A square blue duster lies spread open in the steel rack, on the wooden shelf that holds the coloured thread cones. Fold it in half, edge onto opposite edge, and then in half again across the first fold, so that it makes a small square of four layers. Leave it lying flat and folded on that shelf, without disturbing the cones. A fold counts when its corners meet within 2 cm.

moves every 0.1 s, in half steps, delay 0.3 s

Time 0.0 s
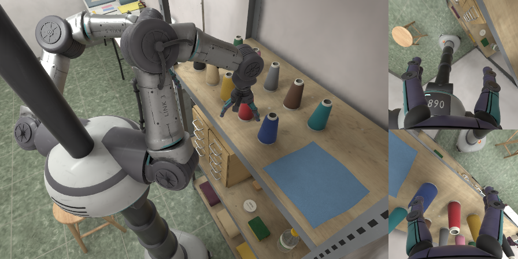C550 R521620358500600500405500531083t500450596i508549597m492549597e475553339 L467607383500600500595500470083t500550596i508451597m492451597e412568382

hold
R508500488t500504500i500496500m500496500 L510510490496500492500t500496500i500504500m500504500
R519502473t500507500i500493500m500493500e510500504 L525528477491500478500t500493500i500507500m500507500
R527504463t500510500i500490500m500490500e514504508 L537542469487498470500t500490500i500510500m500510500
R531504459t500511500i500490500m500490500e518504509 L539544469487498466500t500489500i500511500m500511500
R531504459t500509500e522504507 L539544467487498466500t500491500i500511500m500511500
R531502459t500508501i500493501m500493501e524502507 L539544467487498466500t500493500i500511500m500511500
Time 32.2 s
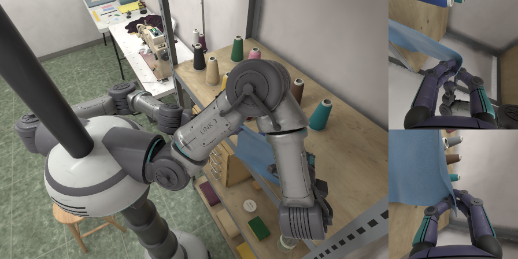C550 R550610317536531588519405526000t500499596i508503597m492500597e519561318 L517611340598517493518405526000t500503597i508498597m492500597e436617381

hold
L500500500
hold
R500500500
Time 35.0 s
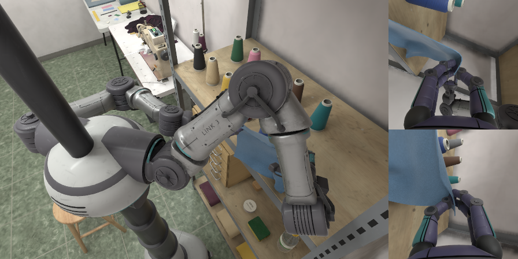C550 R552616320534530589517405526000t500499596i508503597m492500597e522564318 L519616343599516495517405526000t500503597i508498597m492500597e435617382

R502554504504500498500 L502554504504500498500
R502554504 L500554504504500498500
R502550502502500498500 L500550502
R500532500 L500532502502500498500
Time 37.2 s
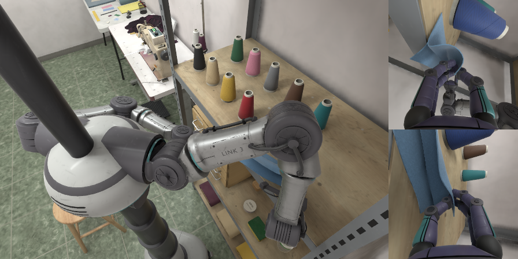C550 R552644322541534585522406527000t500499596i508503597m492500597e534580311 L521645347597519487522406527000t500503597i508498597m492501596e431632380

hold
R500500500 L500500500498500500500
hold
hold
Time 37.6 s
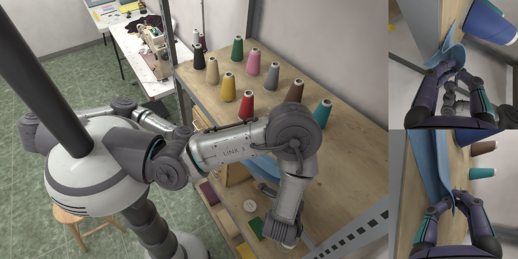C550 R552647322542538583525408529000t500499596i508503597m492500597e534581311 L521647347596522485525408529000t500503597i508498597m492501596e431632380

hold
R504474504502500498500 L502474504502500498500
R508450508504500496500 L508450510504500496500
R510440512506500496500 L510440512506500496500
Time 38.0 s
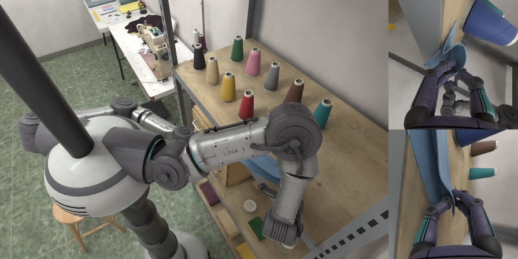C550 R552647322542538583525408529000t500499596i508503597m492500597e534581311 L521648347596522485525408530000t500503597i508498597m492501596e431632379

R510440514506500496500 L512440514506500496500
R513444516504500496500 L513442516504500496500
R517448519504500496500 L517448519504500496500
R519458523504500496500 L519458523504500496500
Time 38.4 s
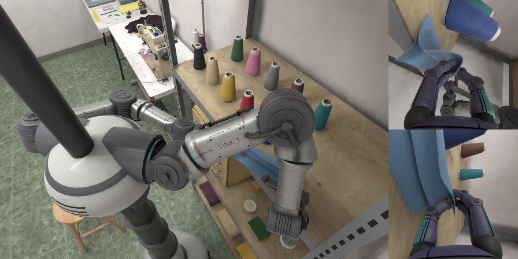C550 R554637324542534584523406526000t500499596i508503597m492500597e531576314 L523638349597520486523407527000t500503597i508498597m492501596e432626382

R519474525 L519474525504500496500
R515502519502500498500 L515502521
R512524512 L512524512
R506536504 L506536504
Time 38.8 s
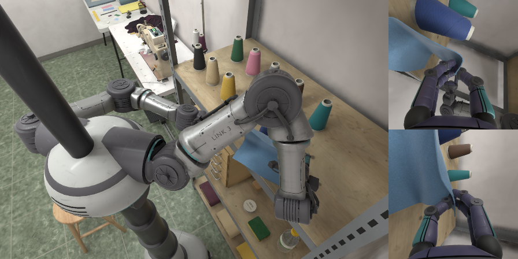C550 R558627329543531585521405524000t500499596i508502597m492500597e525568320 L527628354598517486520405524000t500503597i508498597m492501596e434616383

R500534500 L500534500
R498520498 L498522498
hold
hold
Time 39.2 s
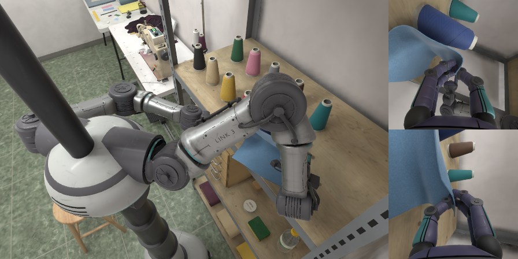C550 R559633330543530585520405523000t500499596i508502597m492500597e529572318 L528634356598517486520405523000t500503597i508498597m492501596e435621381

hold
R490510490 L490508490
R483522481498500502500 L483520481498500502500
R479526477 L479526477
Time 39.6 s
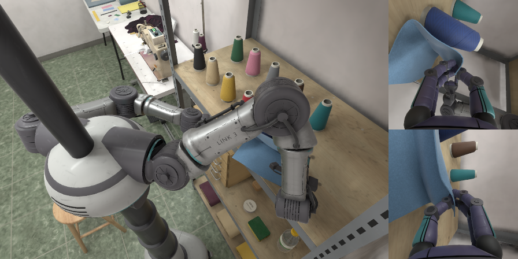C550 R559634330543530585520405523000t500499596i508502597m492500597e529573318 L528635356598517486520405523000t500503597i508498597m492501596e434622381

R479526477498500502500 L481526479498500502500
R483524479498500502500 L483524481498500502500
R487522484496500504500 L487522484496500504500
R486522486496500504500 L488522486496500504500
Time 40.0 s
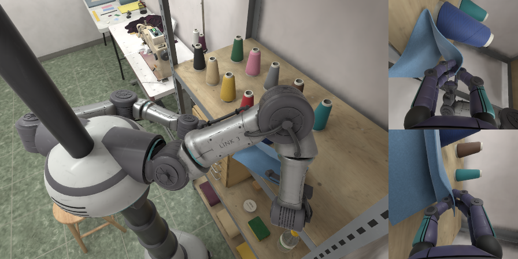C550 R556639326543531585521405524000t500499596i508502597m492500597e531575316 L525639352597518486521405525000t500503597i508498597m492501596e433626381

R486522488496500504500 L488522488496500504500
R488522488496500504500 L488522488496500504500
R490520488496500504500 L488520488496500504500
R494512492496500504500 L492514492496500504500
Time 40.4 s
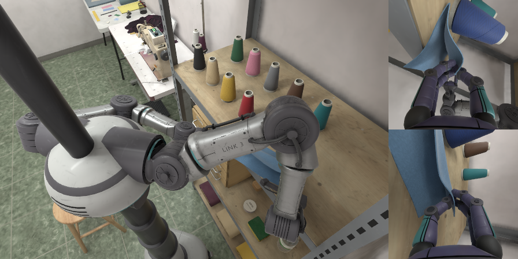C550 R552644323542535584524407527000t500499596i508503597m492500597e534580313 L522645348597520486523407528000t500503597i508498597m492501596e431632380

hold
hold
hold
hold
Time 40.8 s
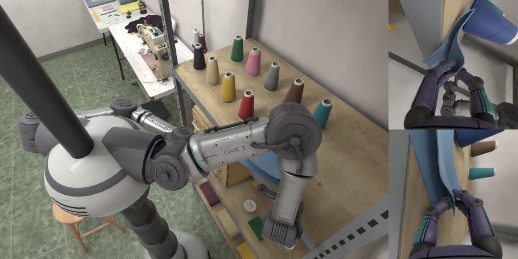C550 R551647321541538583526408529000t500499596i508503597m492500597e535582312 L521648347596522485526408530000t500503597i508498597m492501596e430634379

hold
R498500500
hold
hold
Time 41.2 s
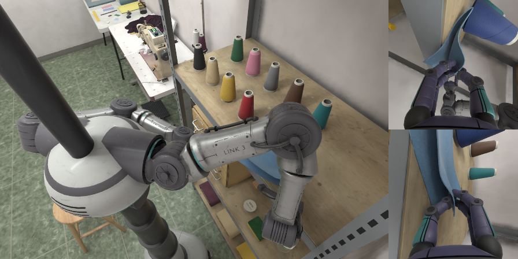C550 R551647321541538583526408530000t500499596i508503597m492500597e535582312 L521648347596522485526408530000t500503597i508498597m492501596e430633379

hold
hold
hold
hold
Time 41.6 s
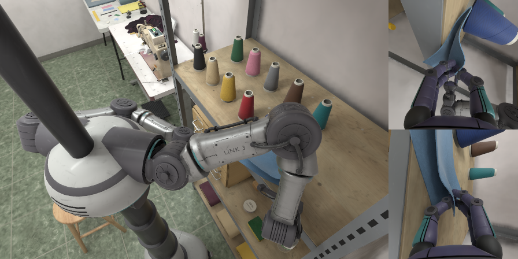C550 R551647321541538583526408529000t500499596i508503597m492500597e535582312 L521648347596522485526408530000t500503597i508498597m492501596e430633379

Rt500531469m500474478 Lm500511493
Rt500526476i500479485m500480484 Lt500487491i500510494m500506495
Rt500509492i500496496m500498496 Lt500500497i500497498m500494499
Rt500487499i500512500m500514500 Lt500513499i500487499m500484501
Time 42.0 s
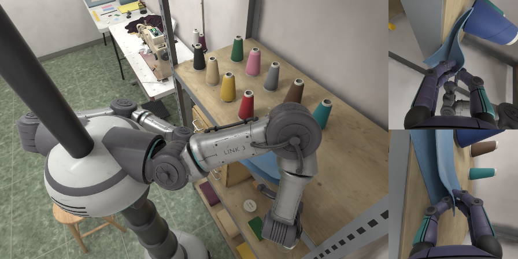C550 R551647321541538583526408530000t500499596i508503597m492500597e535582312 L521648347596522485526408530000t500503597i508498597m492501596e430633379

Rt500482500i500515500m500518500 Lt500515500i500484500m500482501
Rt500482500i500515500m500517500 Lt500514500i500486500m500485501
Rt500489500i500508500m500510500 Lt500507500i500493500m500492500
Rt500497500m500503500 Lm500498500
hold
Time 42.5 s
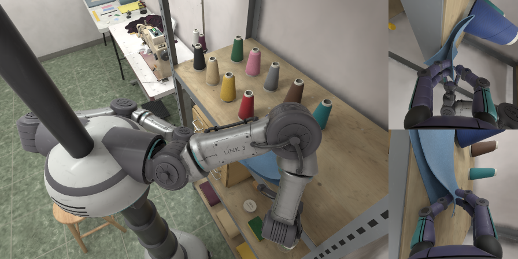C550 R551647321541538583526408530008t500490595i508510596m492509596e535582312 L521648347596522485526408530011t500512596i508489596m492489596e430633379

Ri500499500
Rt500501500
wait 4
R496498494 L494500498
R492496488 L486500496
R487496480 L474498493
R483494473 L466498491e481502515
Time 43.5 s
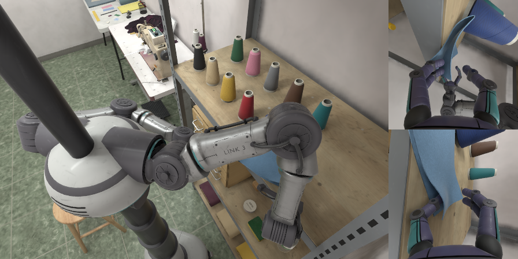C550 R551647321541538583526408530025t500481596i508518597m492518597e535582312 L521648347596522485526408530025t500519596i508482596m492482597e430633379

R477488465 L458494487
R475480459 L453490484
R481484471 L464492489
hold
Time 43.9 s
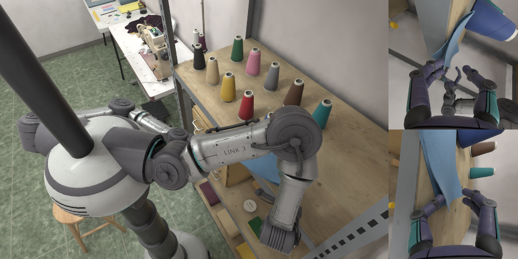C550 R549646317541538583526408530025t500481596i508518597m492518597e535583311 L516647345596522485526408530025t500519596i508482596m492482597e427634381

R498498498
hold
hold
R502492510490490498500t500499500i500502500m500501500 L498498500
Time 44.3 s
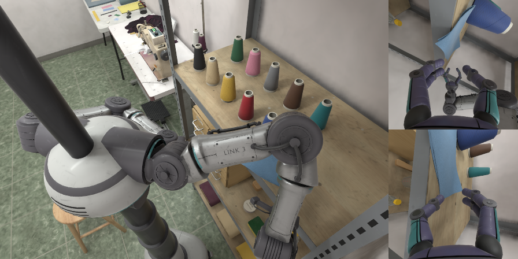C550 R545644311541538583526408530025t500481596i508518597m492518597e536584310 L509646343596522485526408530025t500519596i508482596m492482597e424635384

R505482518478478493500t500495500i500505500m500505500
R507478524474474493500t500492500i500509500m500508500e480462543
R505478524474474493500t500489500i500511500m500511500
R505476522474474493500t500488500i500512500m500512500
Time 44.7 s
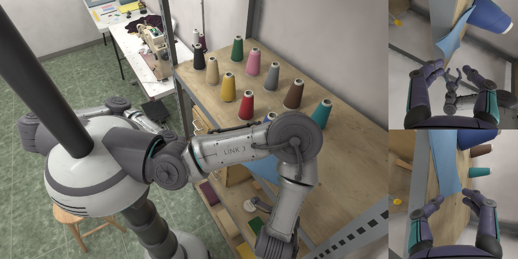C550 R545643312539540583525409533025t500481596i508518597m492518597e535583312 L509646343596522485526408530025t500519596i508482596m492482597e424635384

R505478522474474493500
R503480524474474495500t500495500
R501480524474474495500
R499482524474474493500
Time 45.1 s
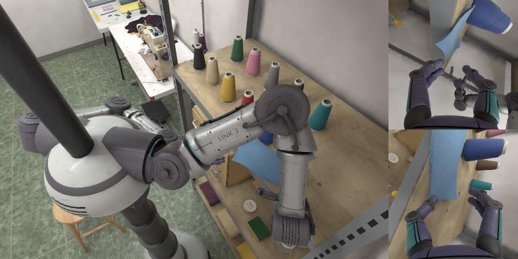C550 R546639317526554580511416553046t500471596i508528597m492528597e531576322 L509646343596522485526408530025t500519596i508482596m492482597e424635384

R497486522476476493500
R497488518476476493500
R497490516474474493500
R495492516474474493500 L500500500
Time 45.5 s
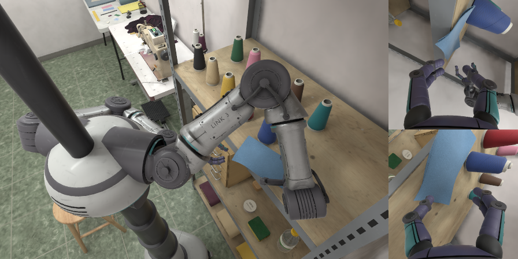C550 R547635322513570571494429571056t500466596i508533597m492533597e524572335 L509646343596522485526408530025t500519596i508482596m492482597e424635384

R493492518474474495500
R493492518474474495500
R493492518474474493500
R493494518474474493500
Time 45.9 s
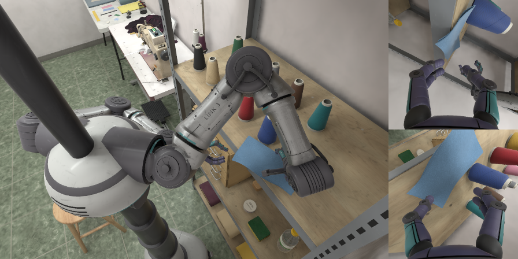C550 R546633325505580560479442579056t500466596i508533597m492533597e519572342 L509646343596522485526408530025t500519596i508482596m492482597e424635384

R493494518474476493500
R491494518474476493500
R491494518476474493500
R491494516476474495500
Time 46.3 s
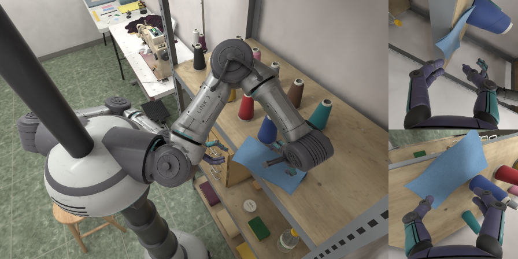C550 R545632329499590544461459583056t500466596i508533597m492533597e512573351 L509646343596522485526408530025t500519596i508482596m492482597e424635384

R491494516474474495500
R491494518474474493500
R491494518474474493500
R491496518474476493500
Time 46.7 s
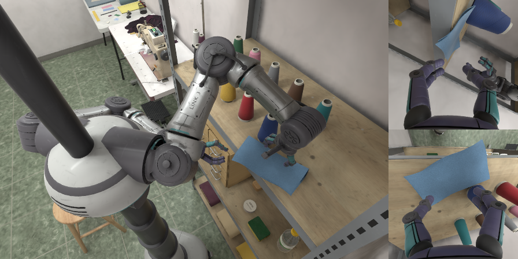C550 R543631333497597524442479579056t500466596i508533597m492533597e503577360 L509646343596522485526408530025t500519596i508482596m492482597e424635384

R491496518476476493500
R494496510486484498500
R498498504
R500500500500500500500
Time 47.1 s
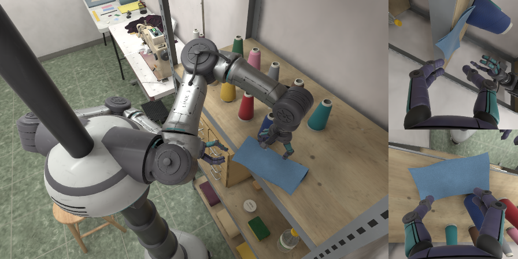C550 R541630336499600507429494570056t500466596i508533597m492533597e496580364 L509646343596522485526408530025t500519596i508482596m492482597e424635384

R500500498
R500506500
R506536508500502500500
R512568514
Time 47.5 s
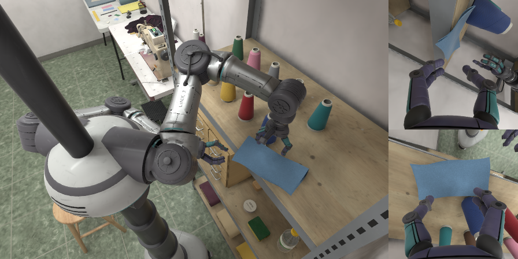C550 R541629337500600500424500565056t500466596i508533597m492533597e493581365 L509646343596522485526408530025t500519596i508482596m492482597e424635384

R510576512500502500500
R506568506
R502554502
R500540500
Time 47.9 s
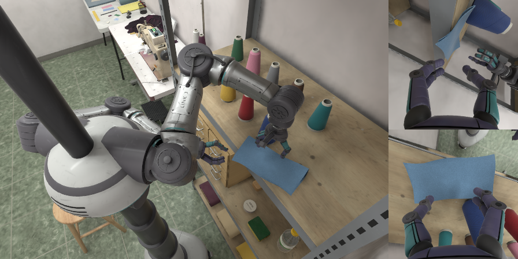C550 R542637339500600500425500566056t500466596i508533597m492533597e495585367 L509646343596522485526408530025t500519596i508482596m492482597e424635384

R500530500
R498524500
R498514500
hold
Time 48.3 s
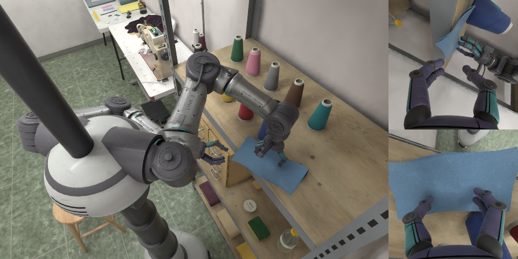C550 R543649340500600500425500567056t500466596i508533597m492533597e497591368 L509646343596522485526408530025t500519596i508482596m492482597e424635384

hold
hold
Rt500501500i500500501
Rt500505500i500495500m500496500
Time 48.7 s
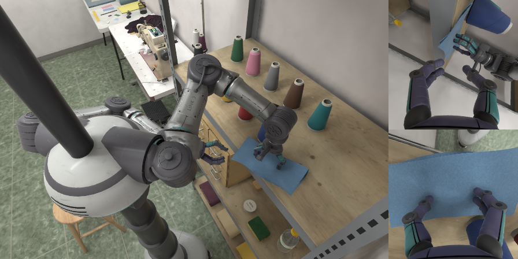C550 R542652340500600500425500567056t500466596i508533596m492533596e498593368 L509646343596522485526408530025t500519596i508482596m492482597e424635384

Rt500506500i500494500m500494500
hold
R502504498500500500500i500494501m500494501
R502504498i500494501m500494501
hold
Rt500503500
Rt500504500i500495500m500495500
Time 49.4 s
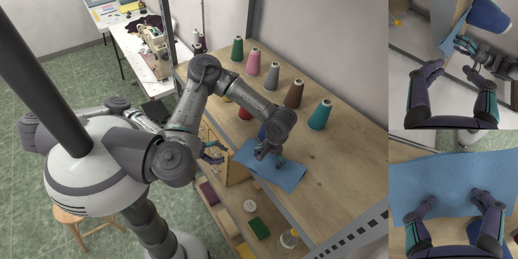C550 R542652340500600501425499567049t500469596i508530596m492530596e498593368 L509646343596522485526408530025t500519596i508482596m492482597e424635384

Ri500495500
Rt500505500m500495500
Rt500505500i500495500m500495500
Rt500505500m500495500
Rt500505500
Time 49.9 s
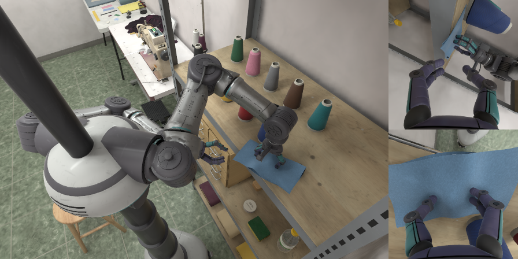C550 R542652340499600501425499567046t500471596i508528596m492528597e498593368 L509646343596522485526408530025t500519596i508482596m492482597e424635384

Ri500495500m500495500
Rt500505500
hold
Rt500505500m500498500
Ri500495500m500500501
R500504500t500505500
Ri500500501
Rt500505500
Rt500505500
Rt500505500
Rt500505500
Rt500505500
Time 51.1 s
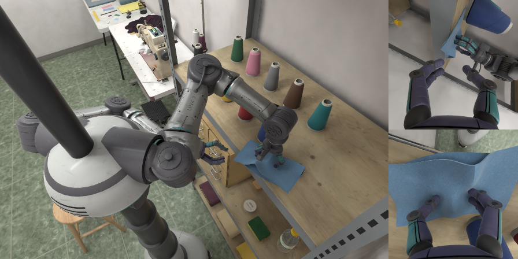C550 R542652340500600501425499567038t500478597i508526597m492527597e498593368 L509646343596522485526408530025t500519596i508482596m492482597e424635384

Rt500505500
Rt500506500
Rm500500499
Rt500503499i500499500m500499500
Rt500517494i500487498m500487498
Rt500529485i500476493m500476494
Rt500534477i500469488m500469489
Rt500525482i500474489m500474489
Rt500514492i500481491m500483492
Rt500512495
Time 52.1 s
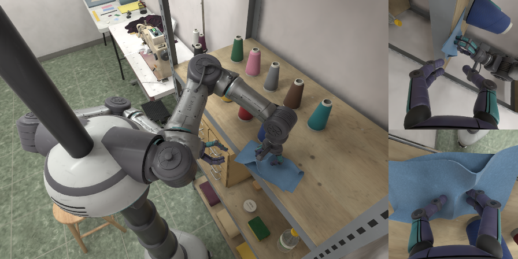C550 R542652340500600501425499567016t500492592i508518595m492519596e498593368 L509646343596522485526408530025t500519596i508482596m492482597e424635384

Rt500512493i500480491m500483492
Rt500514490i500478488m500481489
Rt500515489i500477487m500480488
Ri500477487m500479488
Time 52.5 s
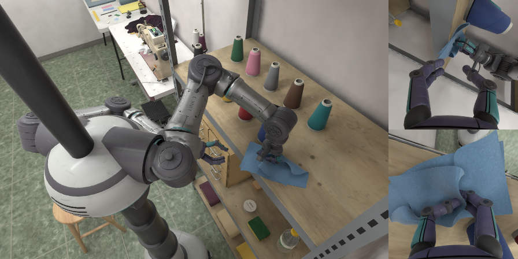C550 R542652340500600500425499567000t500504587i508510594m492508594e498593368 L509646343596522485526408530025t500519596i508482596m492482597e424635384

R500502500t500515488i500476486
R500502500500500502500m500479487
Rt500515487
Rm500479487
R500502500502500500500
hold
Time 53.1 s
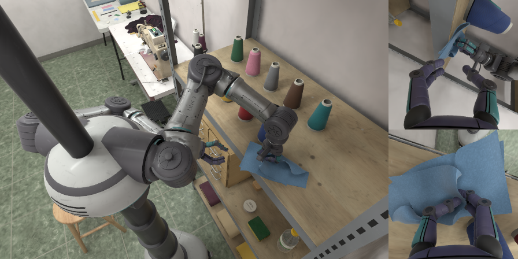C550 R542652340499600500425499567000t500505588i508510595m492508595e498593368 L509646343596522485526408530025t500519596i508482596m492482597e424635384

hold
hold
hold
hold
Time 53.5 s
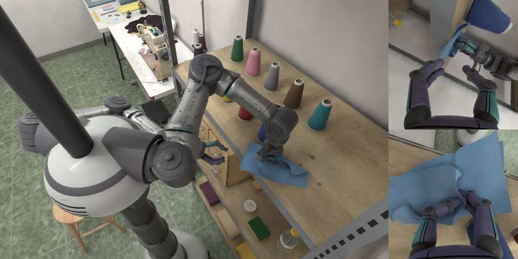C550 R542652340499600501426498567000t500505588i508510595m492508595e498593368 L509646343596522485526408530025t500519596i508482596m492482597e424635384

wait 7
R500502500500498500500t500512492i500479489m500482490
R500502500500496500500t500493504i500496498m500498499
R502502498500494500500t500468509i500517502m500519502
R504502498500494500500t500461508i500525501m500527501
R504502498500494500500t500460504i500529500m500530500
R504504498500494500500t500468498i500527498m500527498
R504506496500494500500t500473497i500520497m500520497
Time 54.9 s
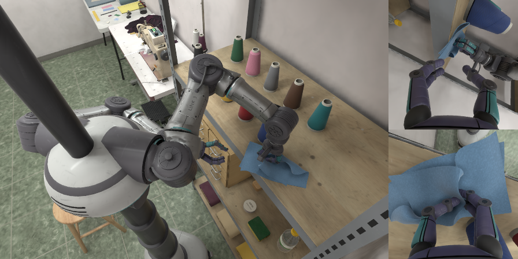C550 R543652339499600501424498565000t500499591i508511596m492510596e499592368 L509646343596522485526408530025t500519596i508482596m492482597e424635384

R506504496500494500500t500481496i500513497m500506499
R506502496500494500500m500499500
R506502496500494500500t500494498i500497501m500496501
R506502496500494500500t500512503i500491503m500494502
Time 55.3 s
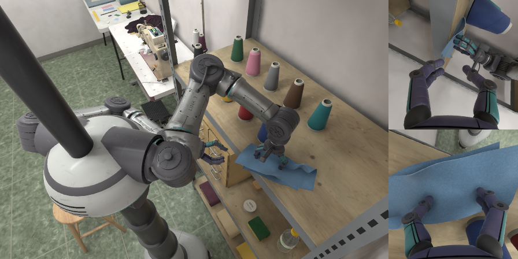C550 R543652339499600501421499561067t500462595i508539596m492541596e499592368 L509646343596522485526408530025t500519596i508482596m492482597e424635384

R506500498500494500500t500524503i500484503m500488502
R506500498500494500500t500535500i500477502m500478502
R504504498500494500500t500542490i500469498m500469498
R504506498500494502500t500535488i500472496m500473496
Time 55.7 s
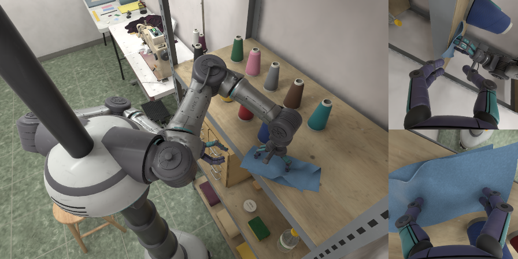C550 R545652338499600501419499558078t500453593i508543595m492542595e501593367 L509646343596522485526408530025t500519596i508482596m492482597e424635384

R506506496500494500500t500517493i500482496m500482496e506510500
R508504496500496500500t500509499i500484495m500485495
R506502496t500500505i500492499m500493499
R504502496t500496506i500496500m500496500
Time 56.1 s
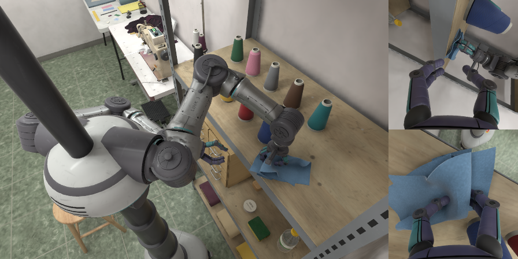C550 R545652338498600501416498554011t500495589i508518596m492517596e502592367 L509646343596522485526408530025t500519596i508482596m492482597e424635384

R504502496t500494506i500497500m500497500
Rt500493506i500498500m500497500
R506504496t500494505i500499500m500498500
R506504496t500494504m500499500
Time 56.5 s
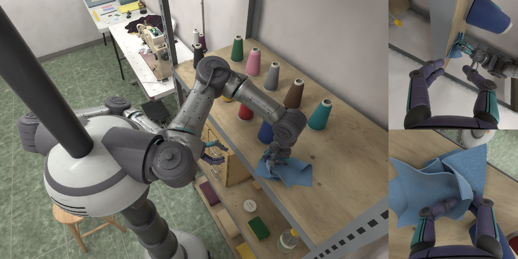C550 R547652337498600501415498553000t500501588i508512596m492513596e503593366 L509646343596522485526408530025t500519596i508482596m492482597e424635384

R506504496i500499500m500499500
hold
Rt500494503i500500501
Rm500500501
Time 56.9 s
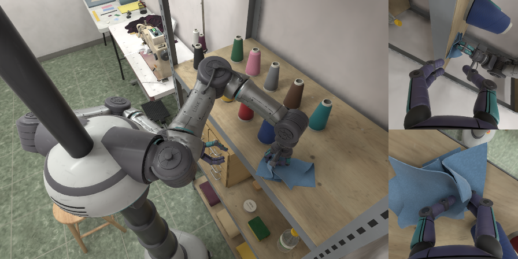C550 R548652337498600501415498553003t500498592i508512596m492513596e504593366 L509646343596522485526408530025t500519596i508482596m492482597e424635384

hold
Rt500494503
Rt500495503
L496500502
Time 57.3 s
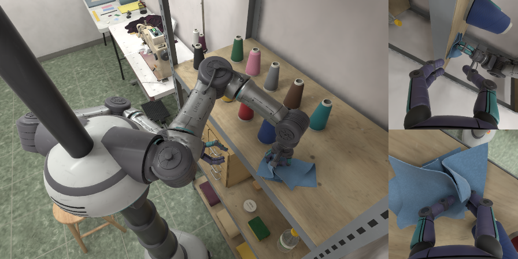C550 R548652337498600501415498553004t500497592i508512596m492513596e504593366 L509646343596522485526408530025t500519596i508482596m492482597e424635384

R492504500498496498500 L467496519
R484504499496492494500 L439494538
R478504501496490494500i500501500 L424492555506502500500
R476504503496490494500 L424494567512502502500
R478504503496490494500m500501500 L429494578516500505500
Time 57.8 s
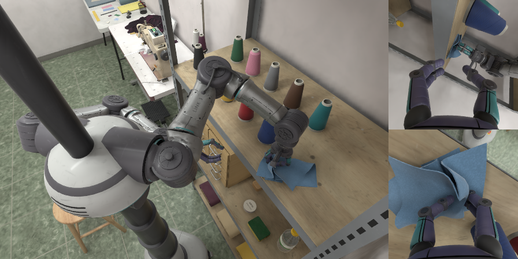C550 R547651337500600500414499551005t500496593i508511596m492512597e503593366 L504646346596522485526408530025t500519596i508482596m492482597e421635385

R478504501496490494500 L433496584518500505500
R478504501498490494500 L433496586518502505500
R478504501498490494500 L431496588518502505500
R478504501496490494500 L431496588520502505500
